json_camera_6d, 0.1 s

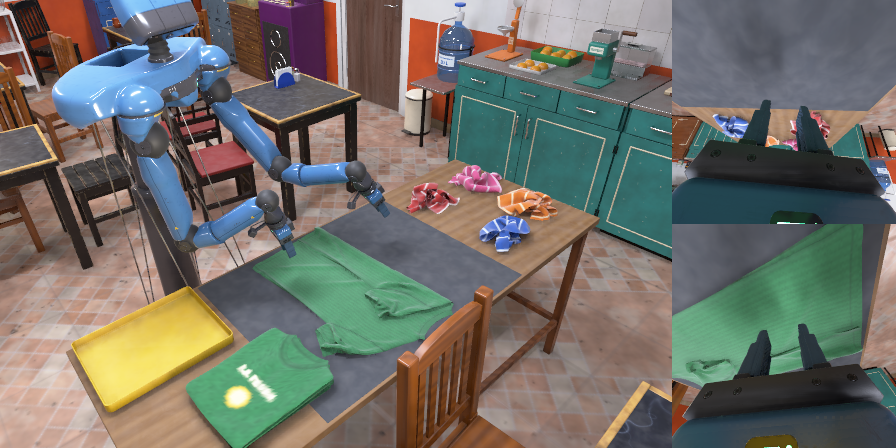R -164 90 1761, 24 73 64, -49 -48 73, 40. L 176 -52 1910, 48 59 65, -43 -49 76, 37. Base. Camera 1981, -3 -83 -56
{"right": {"position": [-0.164, 0.090, 1.761], "rotation": [-0.838, 0.491, -0.239, -0.489, -0.478, 0.729], "gripper": 0.040}, "left": {"position": [0.176, -0.052, 1.910], "rotation": [-0.766, 0.643, -0.014, -0.429, -0.495, 0.756], "gripper": 0.037}, "base": [0.000, 0.000, 0.000]}

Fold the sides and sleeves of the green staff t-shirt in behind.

{"right": {"position": [-0.164, 0.089, 1.762], "rotation": [-0.838, 0.491, -0.240, -0.489, -0.478, 0.730], "gripper": 0.040}, "left": {"position": [0.176, -0.052, 1.911], "rotation": [-0.766, 0.642, -0.015, -0.429, -0.494, 0.756], "gripper": 0.037}, "base": [0.001, -0.022, 0.048]}
